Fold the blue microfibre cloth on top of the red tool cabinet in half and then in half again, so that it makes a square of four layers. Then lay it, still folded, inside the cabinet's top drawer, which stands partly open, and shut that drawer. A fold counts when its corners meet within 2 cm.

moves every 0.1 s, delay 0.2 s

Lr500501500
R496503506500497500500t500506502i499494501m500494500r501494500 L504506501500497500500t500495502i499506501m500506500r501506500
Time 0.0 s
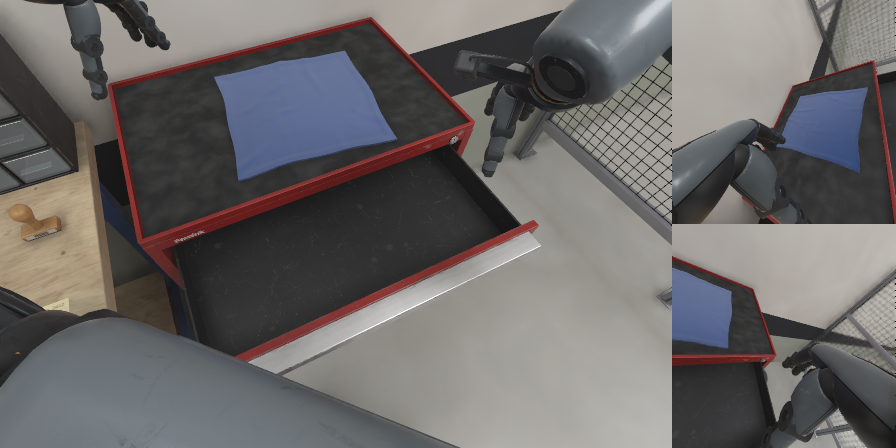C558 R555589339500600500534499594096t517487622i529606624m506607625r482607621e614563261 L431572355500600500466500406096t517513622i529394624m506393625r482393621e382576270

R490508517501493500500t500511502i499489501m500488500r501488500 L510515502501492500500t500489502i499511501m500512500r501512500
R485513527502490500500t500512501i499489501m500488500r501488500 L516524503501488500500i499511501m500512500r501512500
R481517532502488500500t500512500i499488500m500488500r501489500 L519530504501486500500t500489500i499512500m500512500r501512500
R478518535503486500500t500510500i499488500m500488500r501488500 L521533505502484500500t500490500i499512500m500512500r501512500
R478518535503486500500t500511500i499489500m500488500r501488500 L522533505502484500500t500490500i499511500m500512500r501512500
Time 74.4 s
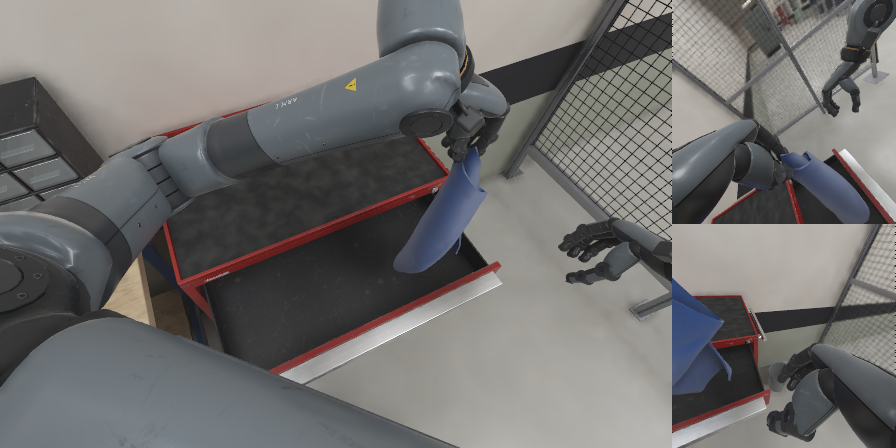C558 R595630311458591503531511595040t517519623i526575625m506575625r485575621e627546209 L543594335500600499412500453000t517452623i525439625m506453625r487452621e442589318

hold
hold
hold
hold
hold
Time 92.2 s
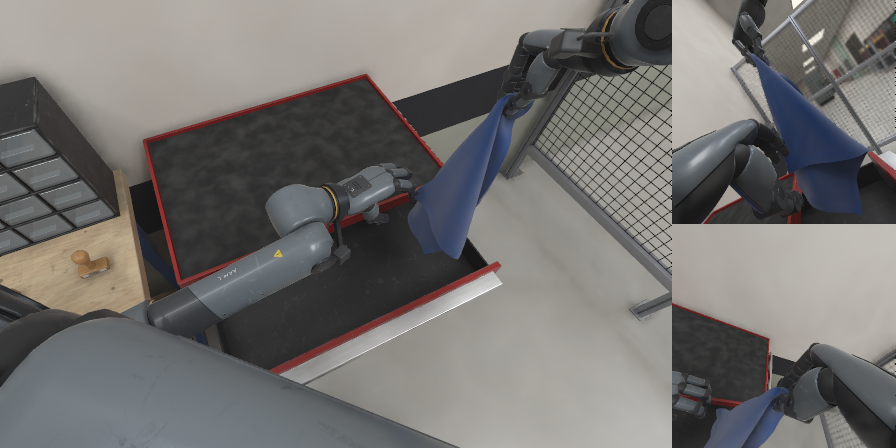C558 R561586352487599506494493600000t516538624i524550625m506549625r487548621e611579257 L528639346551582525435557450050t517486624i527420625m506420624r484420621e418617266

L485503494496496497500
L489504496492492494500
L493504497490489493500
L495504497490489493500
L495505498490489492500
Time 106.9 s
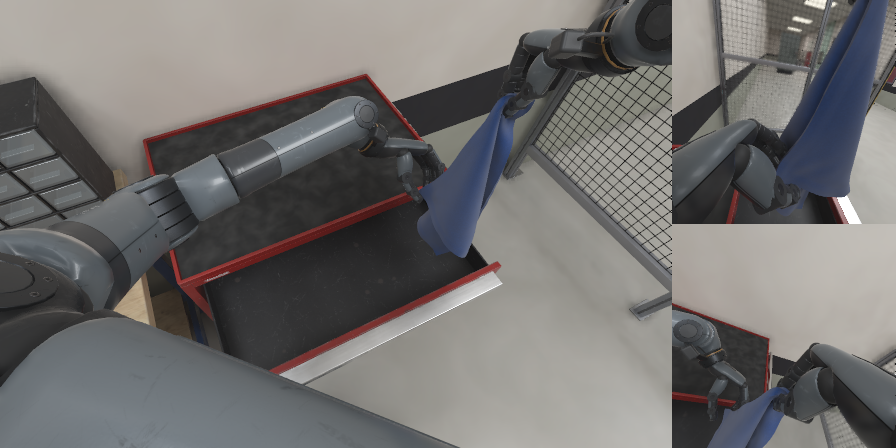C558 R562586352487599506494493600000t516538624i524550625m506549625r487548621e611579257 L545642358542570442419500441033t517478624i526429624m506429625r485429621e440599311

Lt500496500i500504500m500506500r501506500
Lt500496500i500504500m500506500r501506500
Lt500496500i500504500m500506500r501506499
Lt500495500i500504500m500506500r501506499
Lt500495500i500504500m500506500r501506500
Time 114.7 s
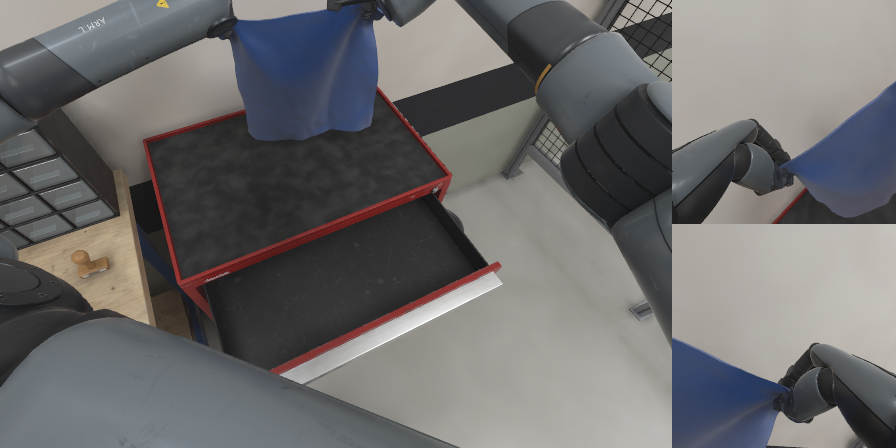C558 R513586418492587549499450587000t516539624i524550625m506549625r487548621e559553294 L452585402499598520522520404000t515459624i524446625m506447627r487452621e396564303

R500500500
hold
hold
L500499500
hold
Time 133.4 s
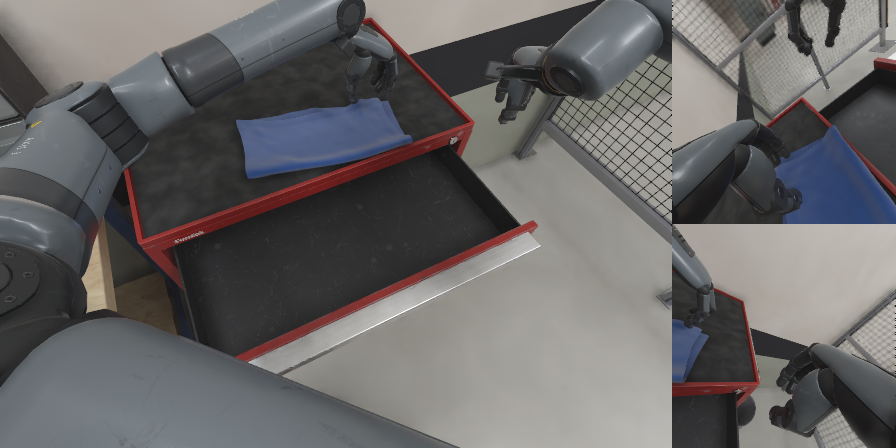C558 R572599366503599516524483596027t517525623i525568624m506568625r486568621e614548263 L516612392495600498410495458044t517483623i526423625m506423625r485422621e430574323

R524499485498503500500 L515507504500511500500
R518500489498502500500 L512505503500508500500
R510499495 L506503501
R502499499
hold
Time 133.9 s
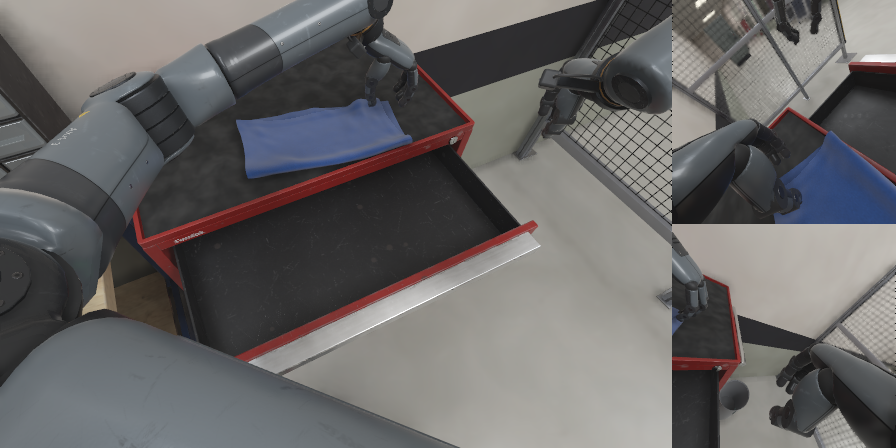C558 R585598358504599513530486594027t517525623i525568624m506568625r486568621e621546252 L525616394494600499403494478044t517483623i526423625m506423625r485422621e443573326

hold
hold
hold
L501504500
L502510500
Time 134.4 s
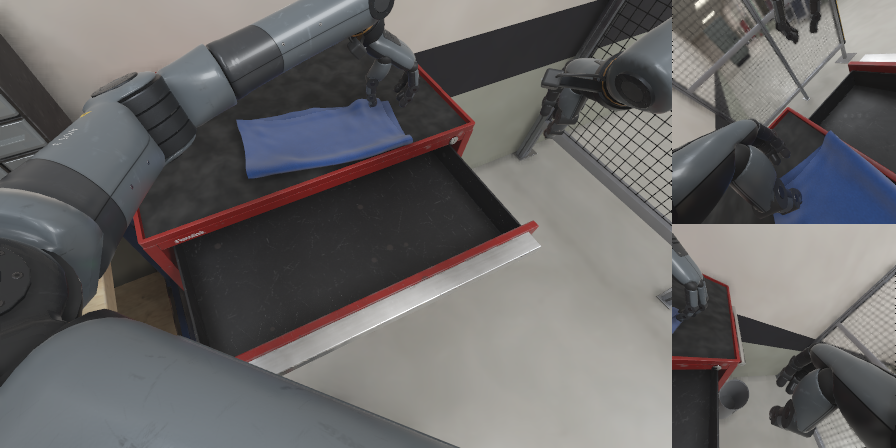C558 R585598358504599513530487595027t517525623i525568624m506568625r486568621e621545251 L525616394494600499403494478044t517483623i526423625m506423625r485422621e444573326

L502515499
L502515499
L502514499
L501513499
L500510500
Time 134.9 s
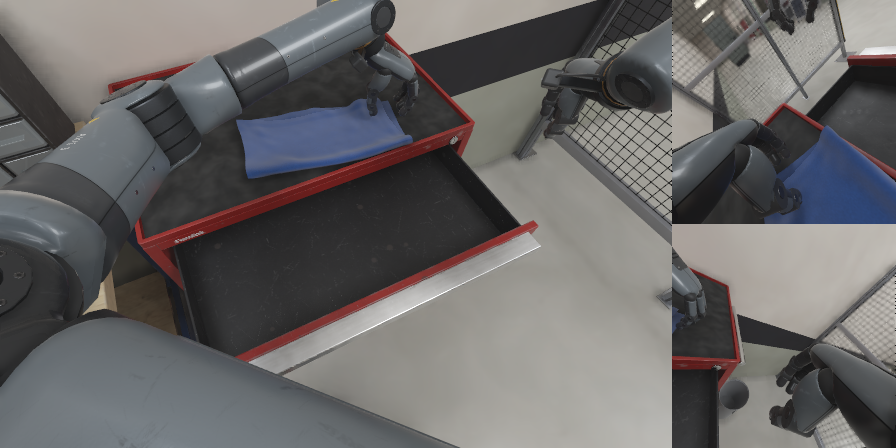C558 R585598358504599513530487595027t517525623i525568624m506568625r486568621e621545251 L526622394494600499403494478044t517483623i526423625m506423625r485422621e445575326

L500506500
L500503500
hold
L499502499
hold
L500502500
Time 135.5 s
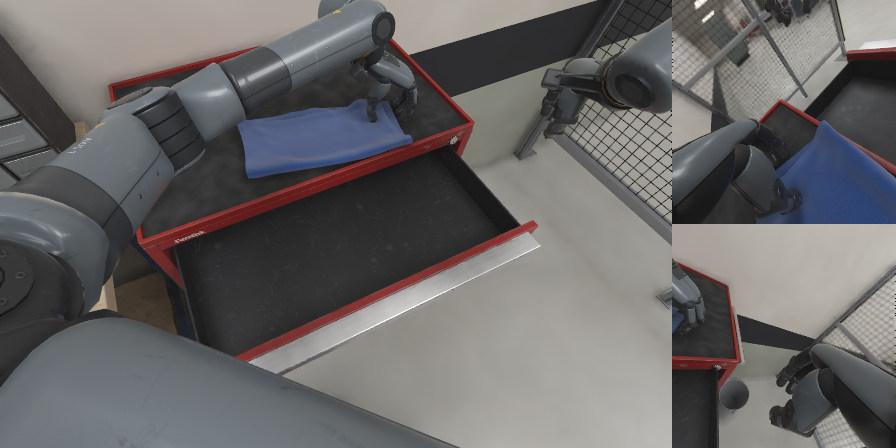C558 R585598358504599513530486594027t517525623i525568624m506568625r486568621e621545251 L526626394494600499403494478044t517483623i526423624m506423625r485422621e446577325

L500502500500501500500
Lt500501501
hold
Lt500499500i500501500m500502500r500502500
Lt500495500i500504500m500505500r500505500
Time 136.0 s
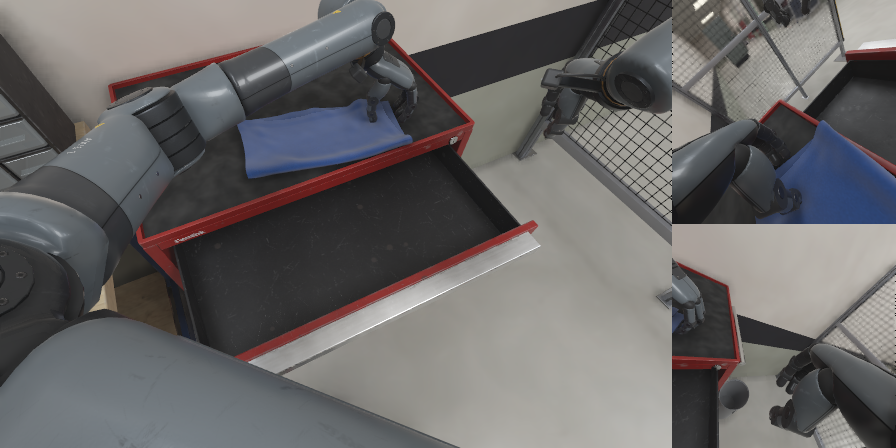C558 R585598358504599513530486595027t517525623i525568624m506568625r486568621e621545251 L526626394495600499402495479044t517483624i526423624m506423625r485422621e446577325

hold
Lt500495500i500504500m500505500r500505500
Lt500495500i500504500m500505500r500505500
Lt500495500i500504500m500505500r500505500
L500503500t500494500i500504500m500505500r500505500
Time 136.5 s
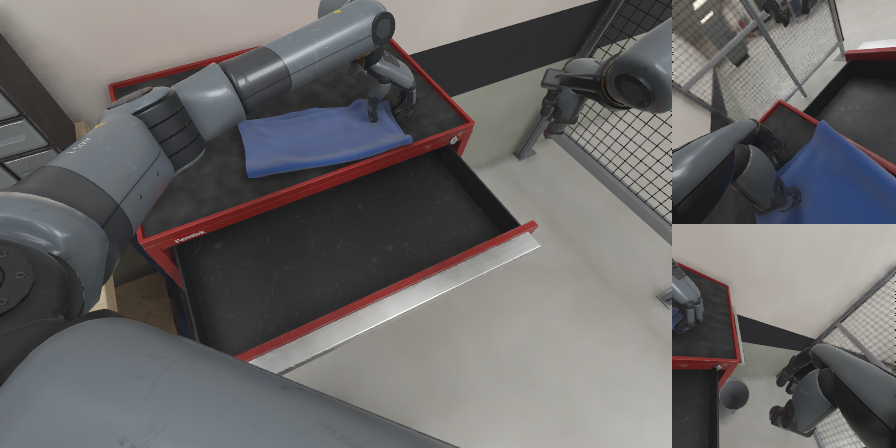C558 R585598358504599513530486595027t517525623i525568624m506568625r486568621e621545252 L526626394494600499403494479036t517481624i526428624m506429625r485428621e446577325

Lt500494499i500504500m500505500r500505500
Lt500493499i500504500m500505500r500505500
Li500504500m500505500r500505500
Lt500495500i500504500m500505500r500505500
Lt501495500i500504500m500505500r500505500
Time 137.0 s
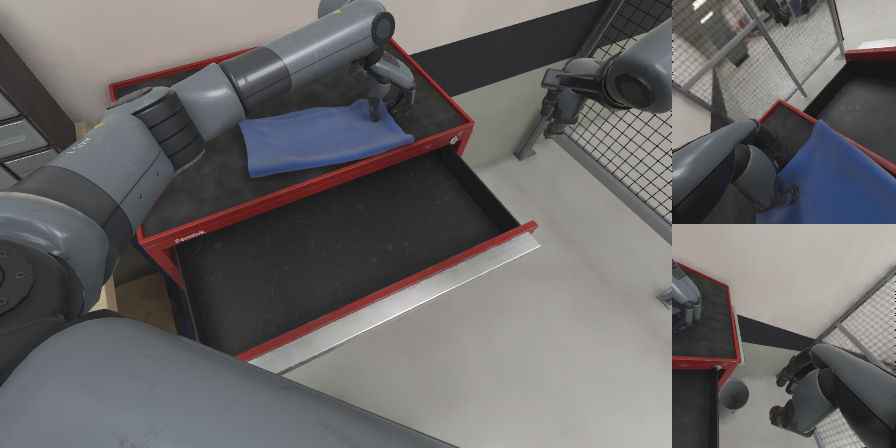C558 R585598358504599513530486594027t517525623i525568624m506568625r486568621e621545252 L526626394494600499403494479025t516476624i525434624m506436625r486436621e446577325

Lt501495500i500504500m500505500r500505500
Lt501493500i500504500m500506500r500505500
Li500505500m500506500r500505500
L501503500t500498500i500505500m500506500r500505500
L501503500i500505500m500506499r500505500
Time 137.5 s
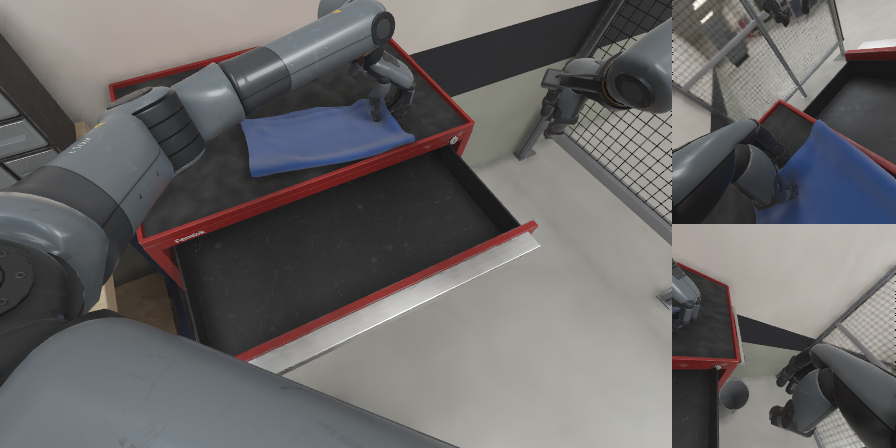C558 R585598358504599513530486594027t517525623i525568624m506568625r486568621e621545252 L526626394494600499403494479015t516473624i525440625m506444625r487443621e446577325

Li500505500m500506499r500506500
Li499505500r500505500
Li499506500m500504500
Li499506499
Lt501492499i500503499m500502499
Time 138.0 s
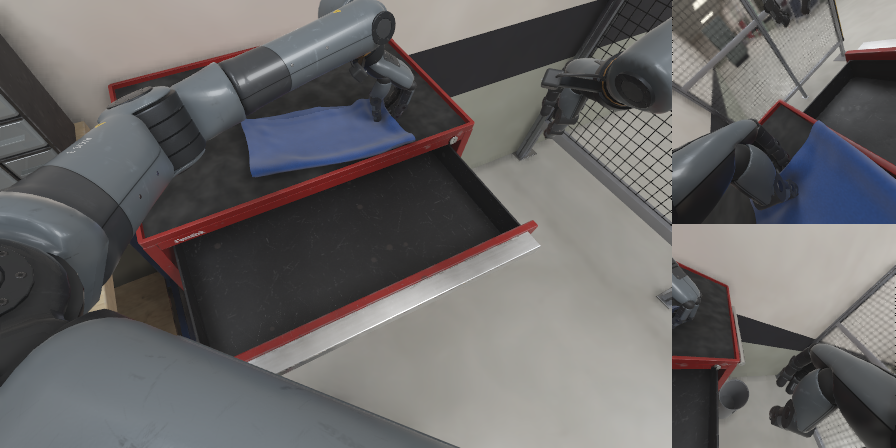C558 R585598358504599513530486594027t517525623i525568624m506568625r486568621e621545252 L526626394494600499402494479009t516474624i524446625m506450625r487451621e446577325

Lt501485497i500505498m500504498
Lt502479495i499508497m500505497
Lt502478494i499510496m500506497
L500503500
Lt503479494
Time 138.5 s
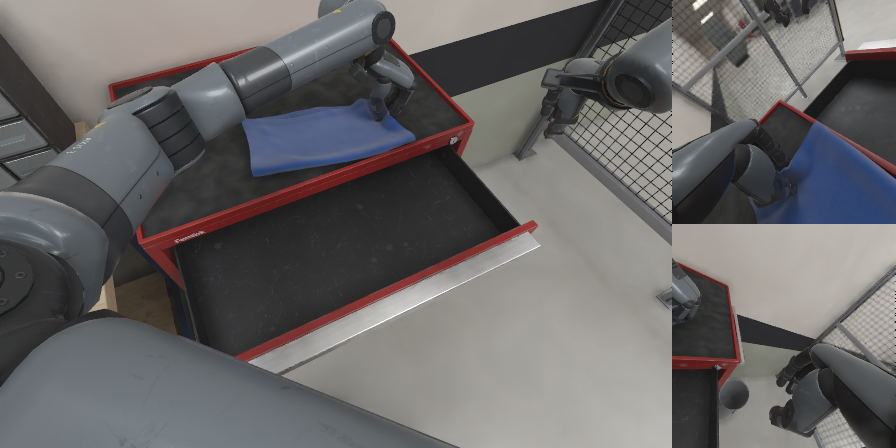C558 R585598358504599513530486594027t517525623i525568624m506568625r486568621e621545252 L526626394494600499402494479004t516470624i524449625m506451625r487452621e446577326

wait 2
L498491501i499510496
L495480501
R500500500 L490470501
L485466500
L481465498
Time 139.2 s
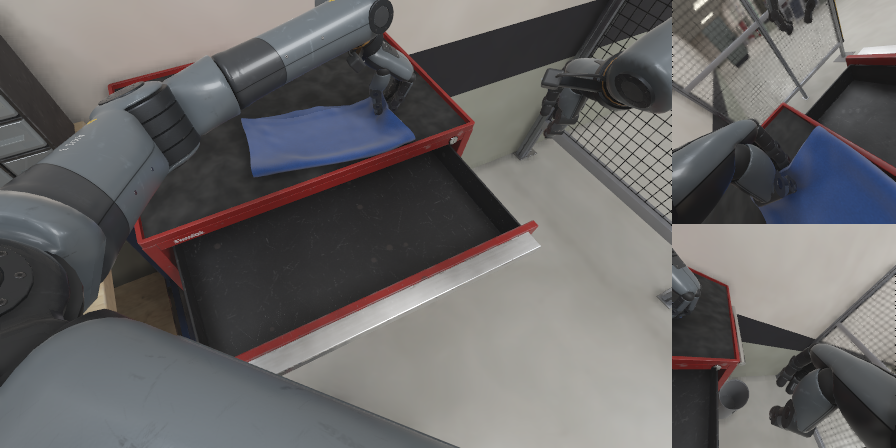C558 R585598358504599513530487595027t517525623i525568624m506568625r486568621e621545251 L525620394494600499402494479003t516469624i524449625m506451626r487452621e444575325

L480468497
L482475497
L485481498
L492489499
hold
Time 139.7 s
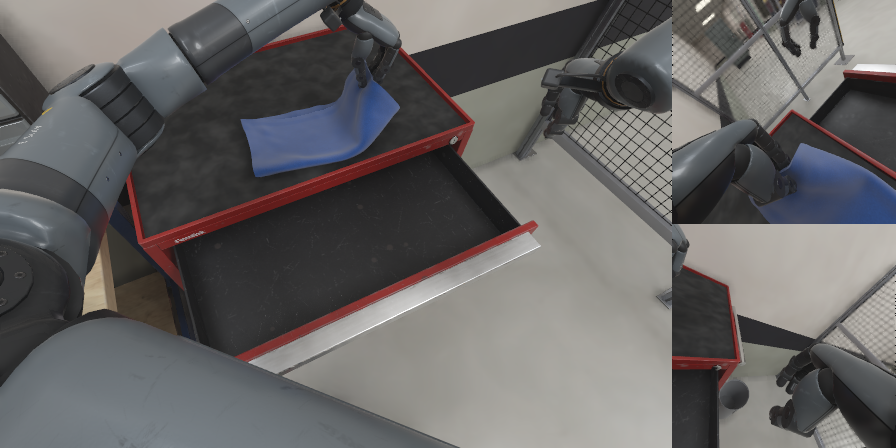C558 R585598358504599513530487595027t517525623i525568624m506568625r486568621e621545251 L515604393495600500402495479002t516469624i524449625m506451626r487452621e435570326

hold
L500500500
hold
hold
L486498497500499500500
L472497495500498499500
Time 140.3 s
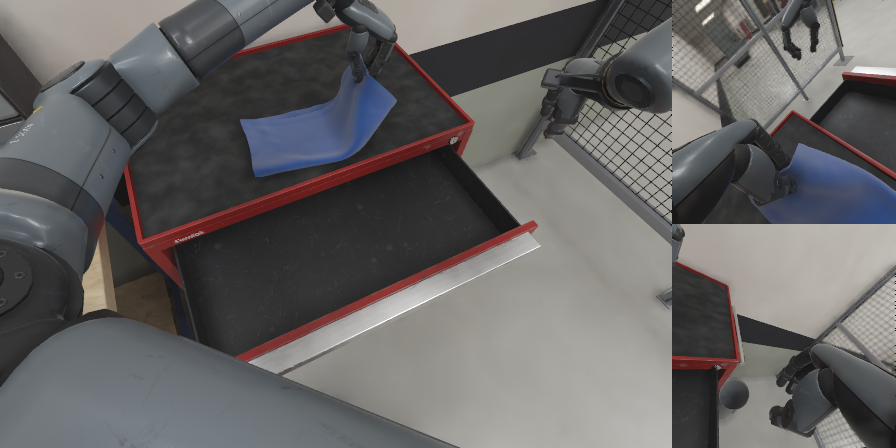C558 R585598358504599513530487595027t517525623i525568624m506568625r486568621e621545251 L514602393494600499402494479002t516469624i524449625m506451626r487452621e434569326

L463496493
L459497492500499499500e465497486
L458500492500498499500
L459504491499498499500
L462512490499499499500
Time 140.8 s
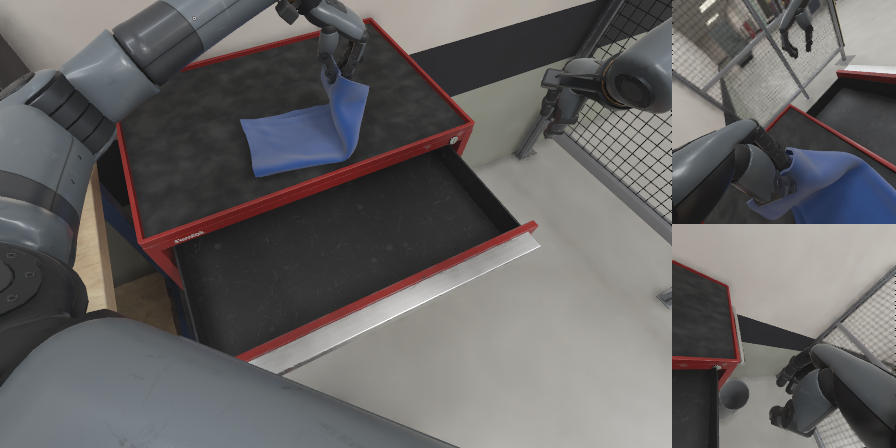C558 R585598358504599513530487595027t517525623i525568624m506568625r486568621e621545251 L500601390496600500403496477002t516469624i524449625m506451626r487452621e421569321

L465520491500499499500
L468525491500498499500
L471525492
L476524493499499499500
L482523495499499499500
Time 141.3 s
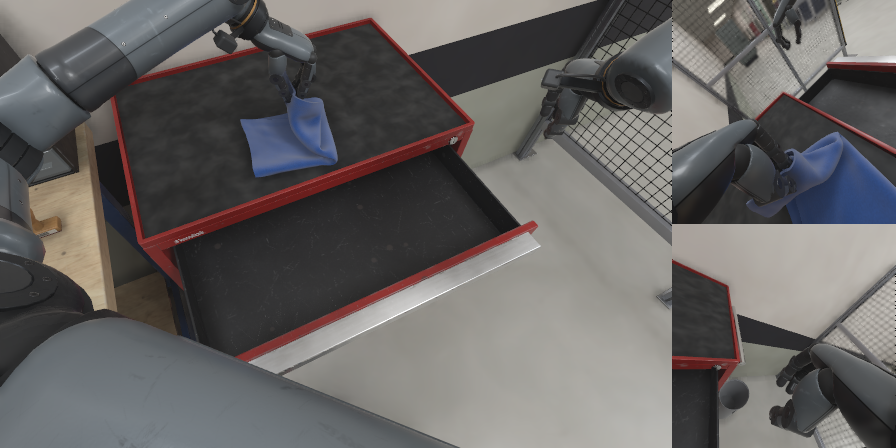C558 R585598358504599513530487595027t517525623i525568624m506568625r486568621e621545251 L479609385498600500404498473002t516469624i524449625m506451626r487452621e404570310

L487519496
L491514497500499500500
L495508498
hold
hold
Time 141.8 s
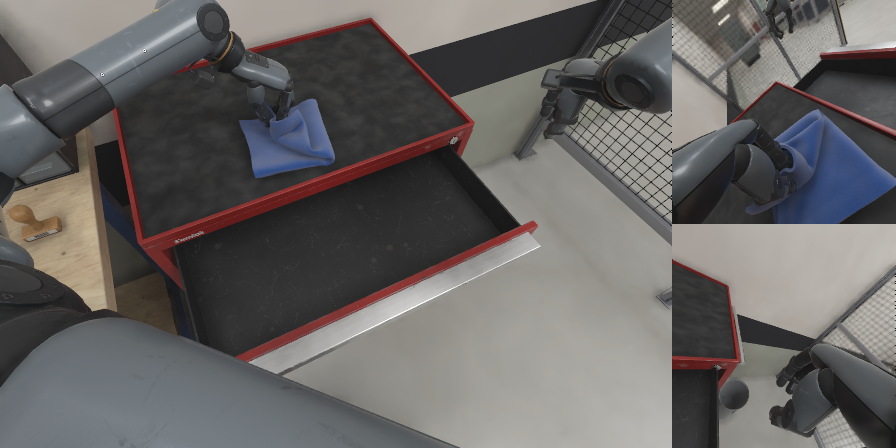C558 R585598358504599513530487595027t517525623i525568624m506568625r486568621e621545251 L470620382500600499404500472002t516469624i524449625m506451626r487452621e399573303

hold
Lt503484495i499507497m500504497r500497500
Lt502497498i501492501m500489500r499488501
Lt501513500i502477501m500472502r497471502
Lt501520500i502474500m500473499r497471500
Lt500521500i502479499m500480498
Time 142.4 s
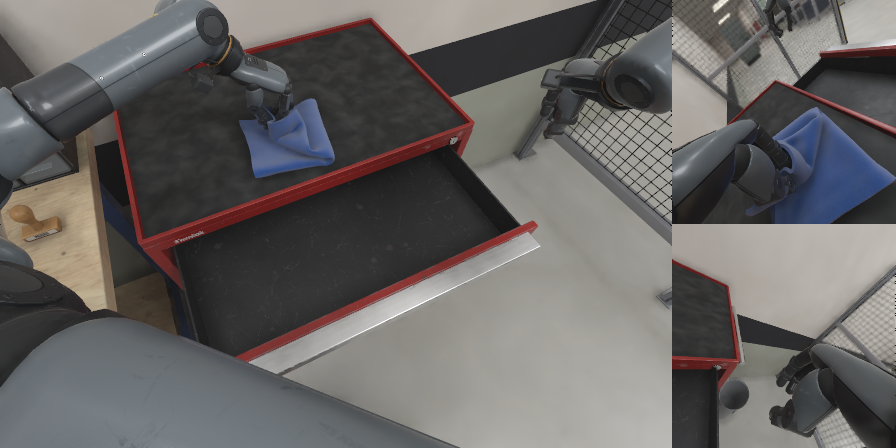C558 R585598358504599513530487595027t517525623i525568624m506568625r486568621e621545251 L470620382500600499404499471004t516468624i524447625m506448626r487449621e399573303

Lt500511500i501488499m500491498r499491498
Lt500503499
hold
Lt500499500
hold
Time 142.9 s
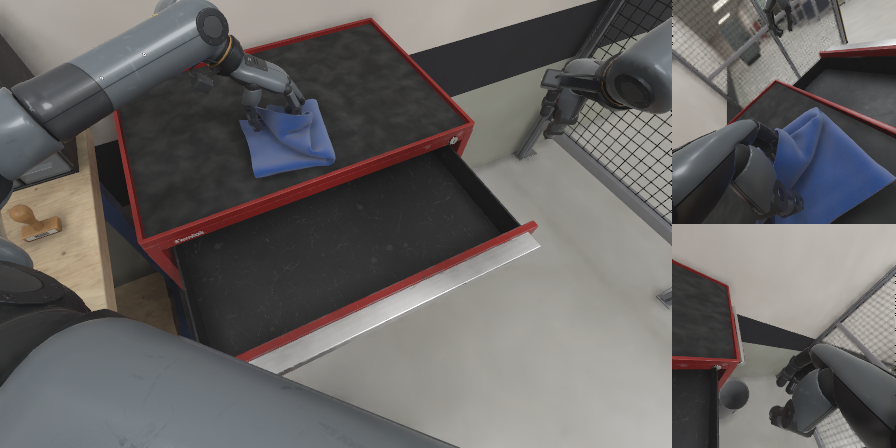C558 R585598358504599513530487595027t517525623i525568624m506568625r486568621e621545251 L470620382500600499404499471052t517488623i527420625m506419625r484419621e399573303

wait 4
L499500498
L497500495
L494499492
L491498489
L488499486e486489487
L485500486
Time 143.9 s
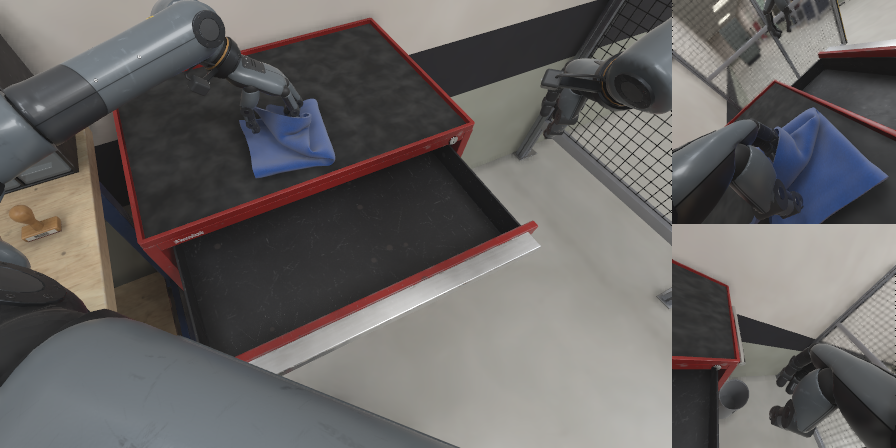C558 R585598358504599513530487595027t517525623i525568624m506568625r486568621e621545251 L468620380500600499404499471052t517487624i527419625m506419625r484419621e397572301

L483499487
L482499488
L482498490
L483498492500500500500
L487494494
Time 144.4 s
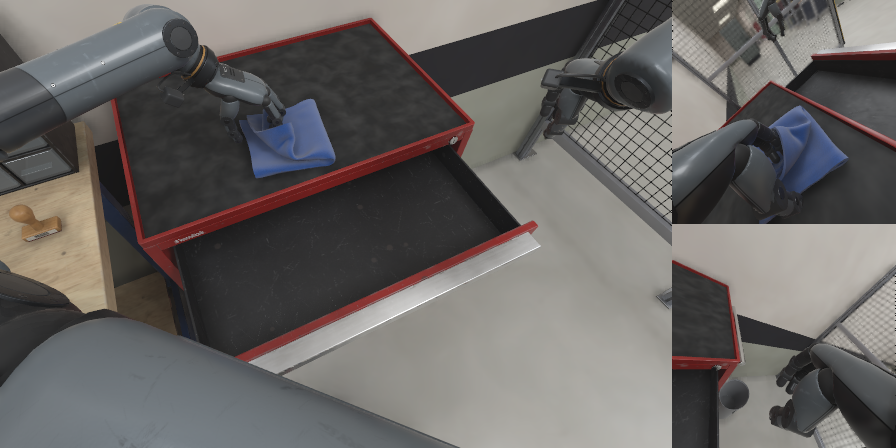C558 R585598358504599513530487595027t517525623i525568624m506568625r486568621e621545251 L460620373500600500404500471052t517487624i527419625m506419625r484419621e390566294

L491490496
L494484499
L498478501
L500478504499494500500
L499485506499482500500
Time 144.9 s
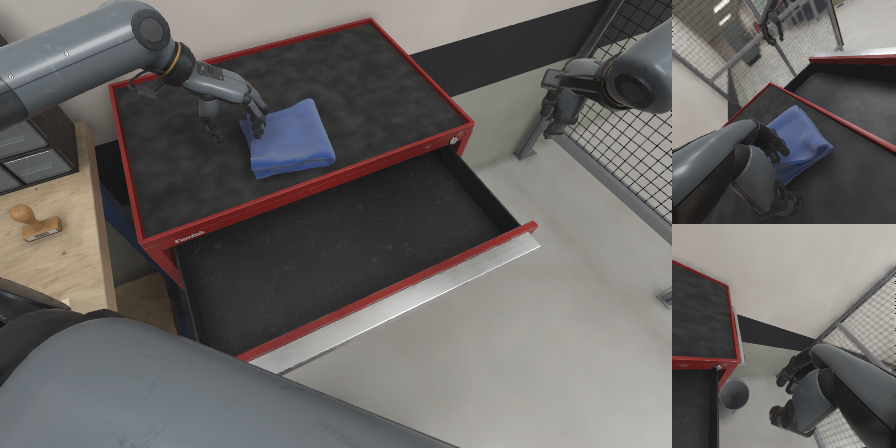C558 R585598358504599513530487595027t517525623i525568624m506568625r486568621e621545251 L454615370500600500404500471052t517487624i527419625m506419625r484419621e386561289

L497492508499472500500
L497495508499469500500e497475494
L498497508499470500500
L498498509499469500500
L498498509498469500500
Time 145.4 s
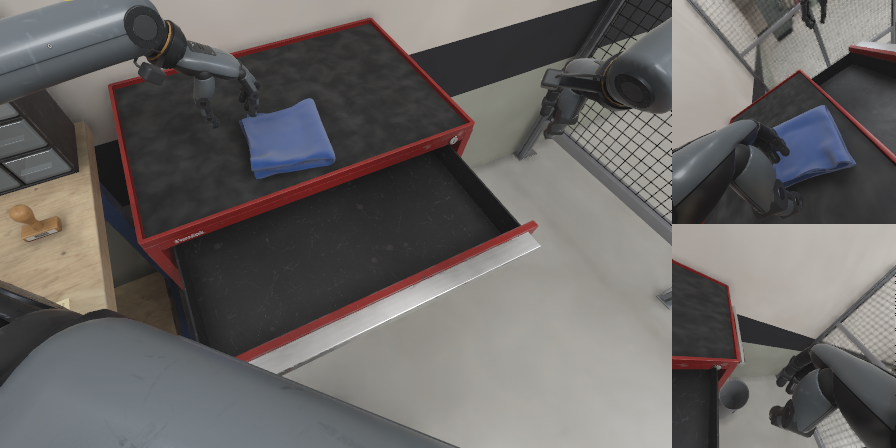C558 R585598358504599513530487595027t517525623i525568624m506568625r486568621e621545251 L453608374500600498420499440052t517487624i527419625m506419625r484419621e385551287

L497499509498469500500
L498500509499469500500
L499501509499468500500
L500501510499468501500
L501503510499469501500
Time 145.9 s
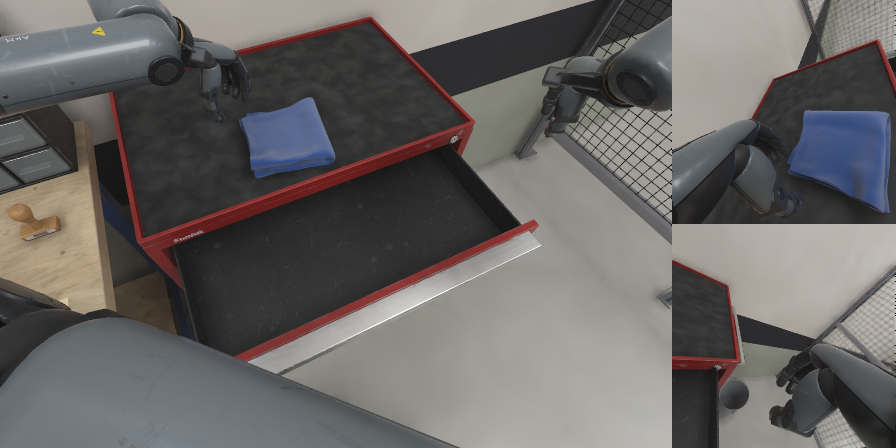C558 R585597358504599513530487595027t517525623i525568624m506568625r486568621e621545251 L452607379502600495467496406052t517487624i527419625m506419625r484419621e385549288

L501504509498469501500
L501505509498470500500
L502505509499470500500
L502505508498469501500
L502505508498469501500
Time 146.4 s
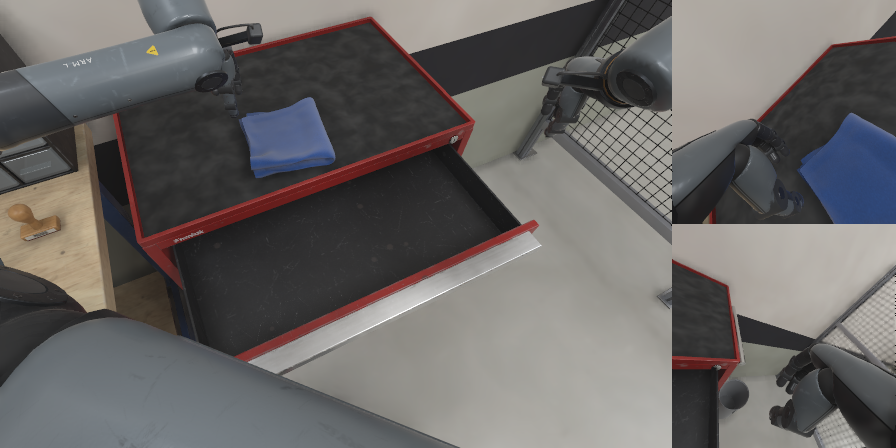C558 R585598358504599513530487594027t517525623i525568624m506568625r486568621e621545251 L452608384505600494525493403052t517487624i527419625m506419625r484419621e391562297

L502505509498469501500e527514523
L502505509498469501500
L502505509498469501500
L502505506498476501500
L501502503499489501500
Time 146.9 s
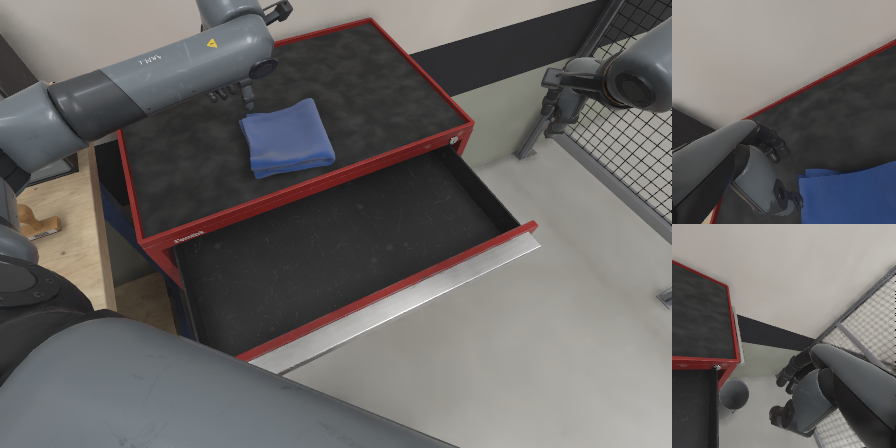C558 R585598358504599513530486594027t517525623i525568624m506568625r486568621e621545251 L452611389508600495575490434052t517487624i527419625m506419625r484419621e404572309

hold
L499499499501500500500
hold
L500500499500500500500
L501504499499500499500
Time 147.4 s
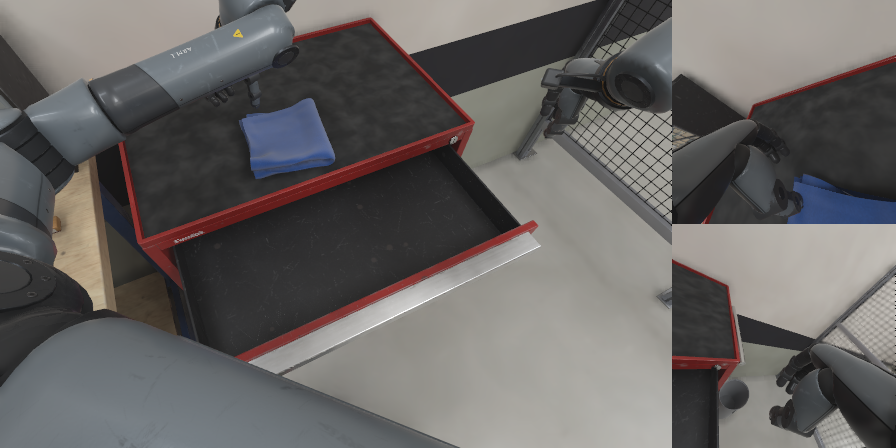C558 R585598358504599513530487595027t517525623i525568624m506568625r486568621e621545251 L453612391509600495587490452052t517487624i527419625m506419625r484419621e410575313

L502509498499501498500
L501513497499501498500
L501516497499501497500
L501518497499501497500
L501517498499501498500
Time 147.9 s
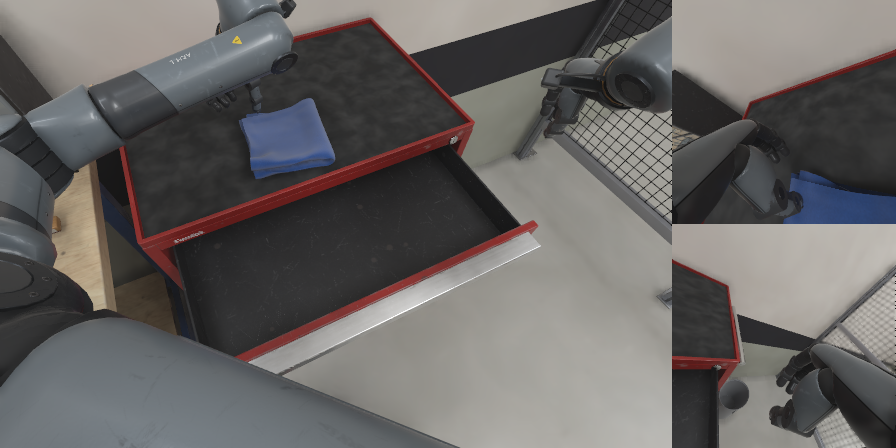C558 R585598358504599513530487595027t517525623i525568624m506568625r486568621e621545251 L453616390511599494587488452052t517487624i527419625m506419625r484419621e410576312

L500515498
L500513499
L500510499
L501507499
L501505499
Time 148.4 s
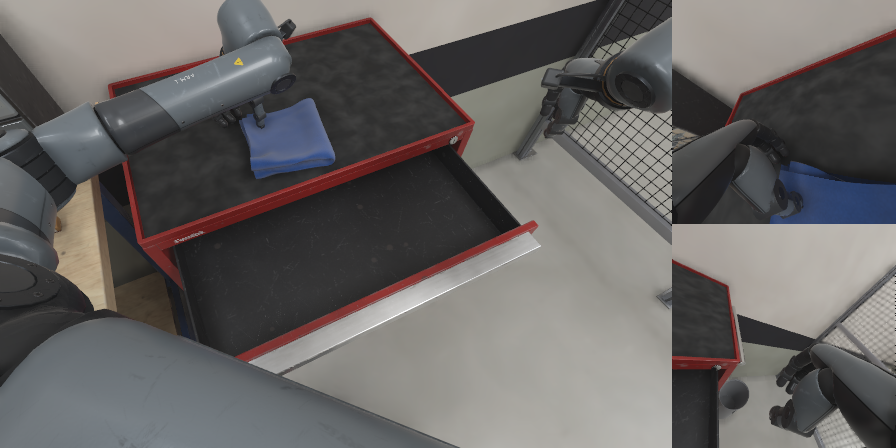C558 R585598358504599513530487595027t517525623i525568624m506568625r486568621e621545251 L454624389514599492586485451052t517487624i527419625m506419625r484419621e410579310

hold
hold
hold
L500504500499501501500t500495500i500505500m500505500r500505500
L501504499500501503500
L501503499501500503500m500505500r500505500
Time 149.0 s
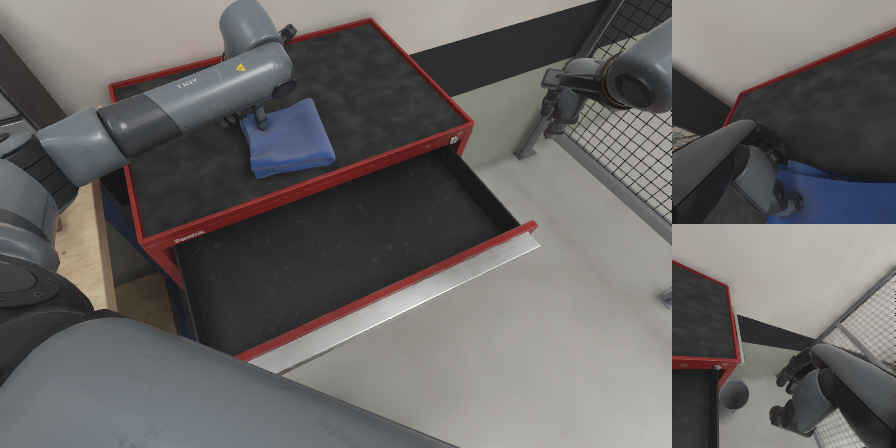C558 R585598358504599513530486594027t517525623i525568624m506568625r486568621e621545252 L454625389513599493586485451052t517487624i527419625m506419625r484419621e410580310

Lt500495500i500505500m500505500r500505500
Li499505500m500505500r500505500
Li499505500m500505500r500505500
L499503500499500499500t500495500i499506500m500505500r500505500
Li499506500m500505500r500505500
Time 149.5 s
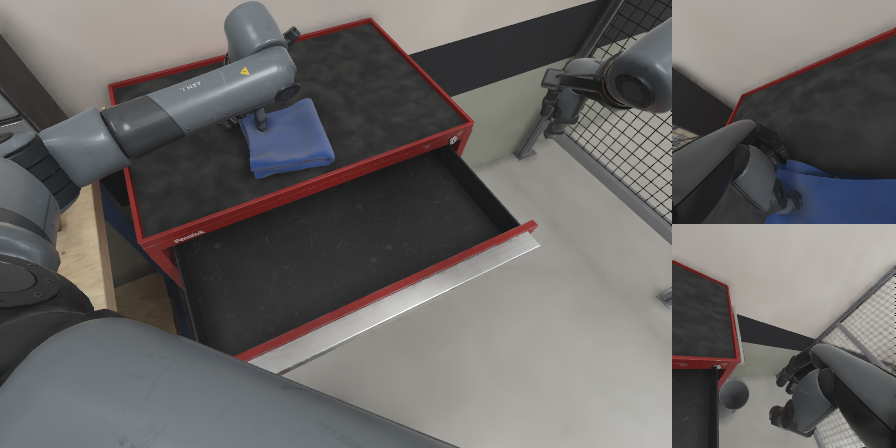C558 R585598358504599513530486594027t517525623i525568624m506568625r486568621e621545251 L454625389511599494586488450042t516485624i526426625m506427625r485426621e410580310

L499503500499500499500t500494500i499506500m500505500r500505500
L498503500499500499500t501494500i499506500m500506500r500505500
L498503500499500499500t501493500i499506500m500506500r500505500
L498503501499500499500t501493500i499506500m500506500r500505500
L498504501498500498500t500492500i499506500m500506500r500505500
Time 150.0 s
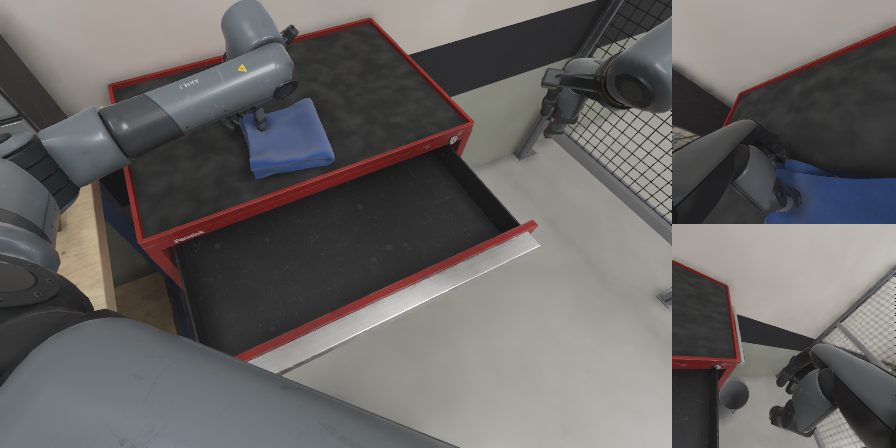C558 R585598358504599513530486595027t517525623i525568624m506568625r486568621e621545252 L454625389513599493586485451032t516483624i525435625m506435625r486434621e410580310

L499504500498500498500t500497500i499506500m500506500r500505500
L499503500499500498500i499507499m500506499r500505500
L499503500499500499500i499507499m500506499r500505500
L499503500499500499500t501498499i499506500m500506500r500505500
Li500505500r500505500
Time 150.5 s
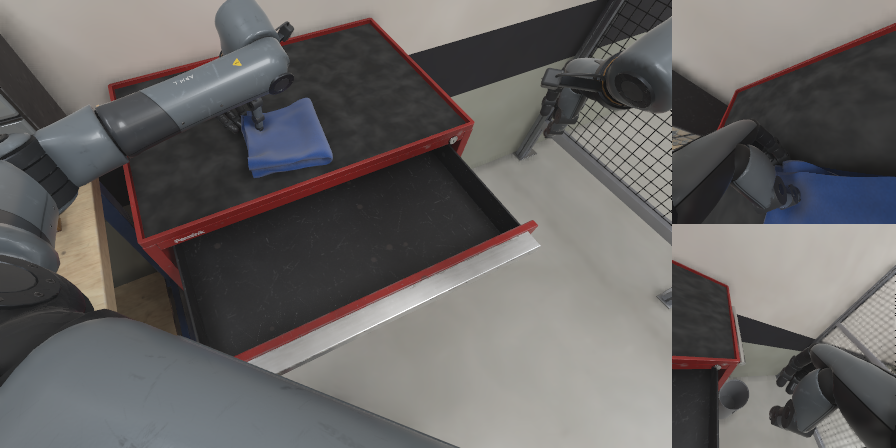C558 R585598358504599513530486595027t517525623i525568624m506568625r486568621e621545252 L454626389517598491585480451020t516480624i524444625m506444625r486442621e409580310

Li500505499m500505500r500505500
Lt501489499m500501499r501506500
Lt501480497i499507497m500502498
Lt502473494i499510496m500504497
Lt502474493i499511495m500505497
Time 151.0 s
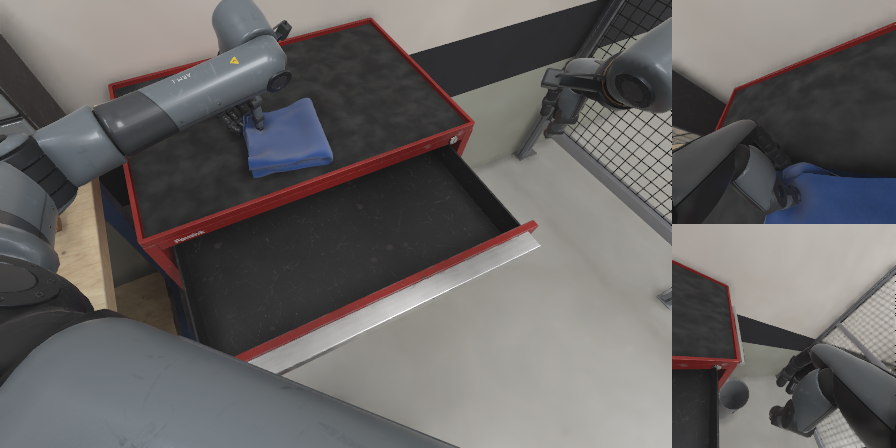C558 R585598358504599513530486595027t517525623i525568624m506568625r486568621e621545251 L454626389519598490585479451013t517480624i524451624m506451625r487449621e409580310

L499503500m500506498
Lt503476493i499512495m500506498
hold
L500498500t503476493m500506498
L500493500501500502500t503475492m500507497
L501487499501500503500
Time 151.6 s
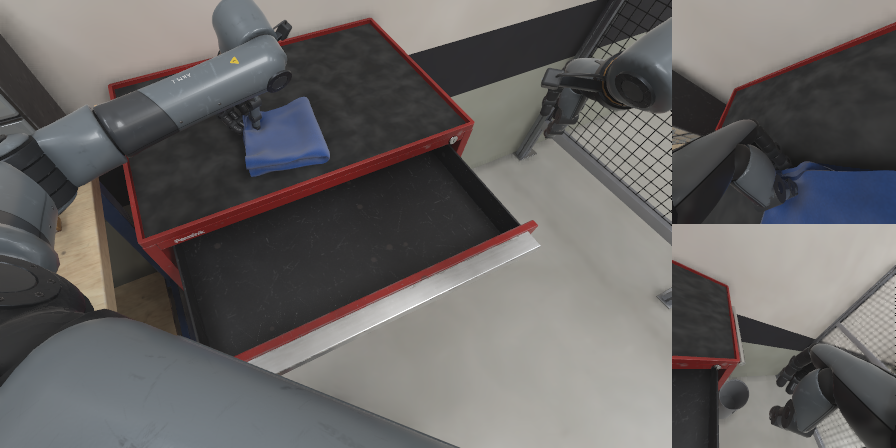C558 R585598358504599513530486594027t517525623i525568624m506568625r486568621e621545252 L454626389519598490585479451004t516473624i524453624m506452624r487452621e409580310

L504480498502501504500
L506476496502501504500
L508476495502500504500e502491506
L508478496502500504500e501486507
L508481496501500503500e500482507
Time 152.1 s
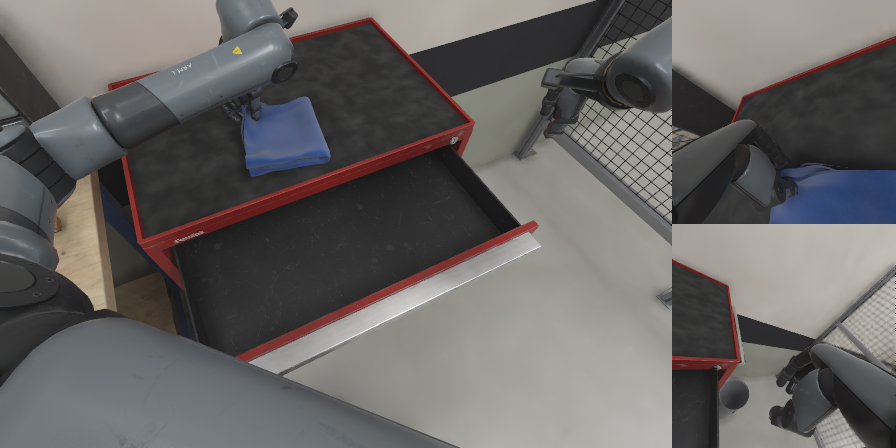C558 R585598358504599513530487595027t517525623i525568624m506568625r486568621e621545251 L456618388513599492585485450004t516472624i524452624m506452624r487452621e410578311

L506486496501500502500e500484506
L503493498
hold
hold
hold
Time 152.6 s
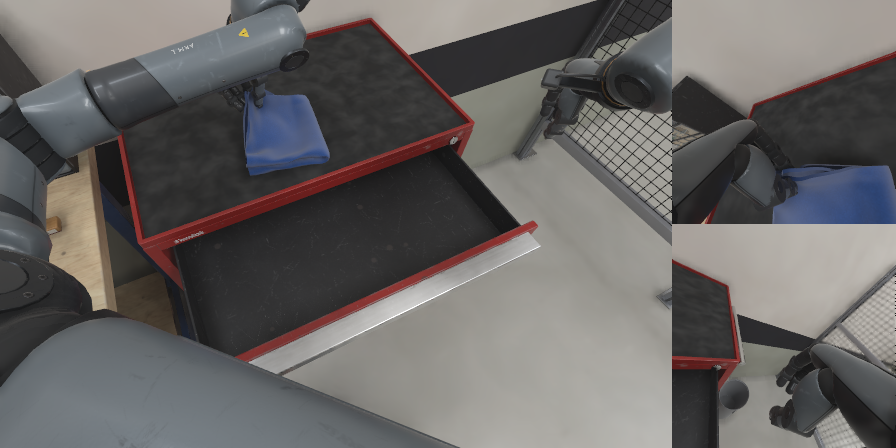C558 R585598358504599513530487595027t517525623i525568624m506568625r486568621e621545251 L459609386508600495586490450004t516472624i524452624m506452625r487452621e410571314

L500499500
R500497500 L500496500
R500491500e500492500 L500491500e500490501
R500485499e500484500 L500485499e500483500
R500480499e500479500 L500480499e500479500
R500477499e500479500 L500477499e500479501
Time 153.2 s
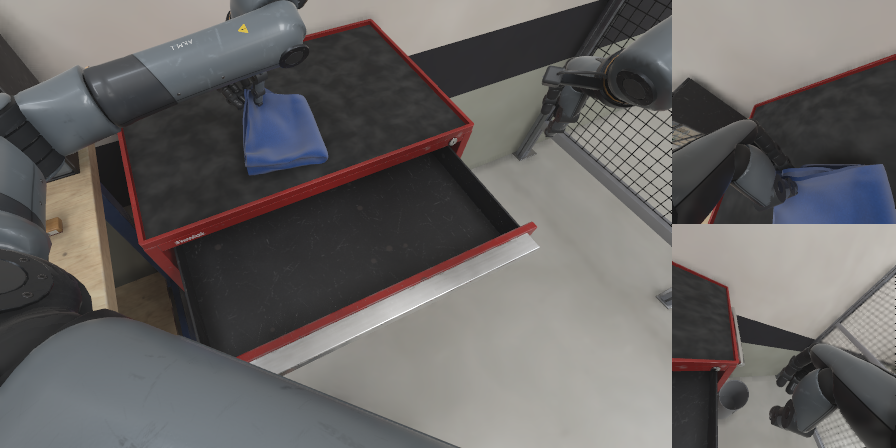C558 R585598358504599513530487595027t517525623i525568624m506568625r486568621e621546251 L459608386508600495586490450004t516472624i524452624m506452625r487452621e410572314

R500476500e500480500 L500476500e501480501
R500478500e500480500 L500477500e501480500
R500478500e500478500 L500477500e500478500
R500478500e500478500 L500478500e500478500
R500479499e500478500 L499479500e500478500
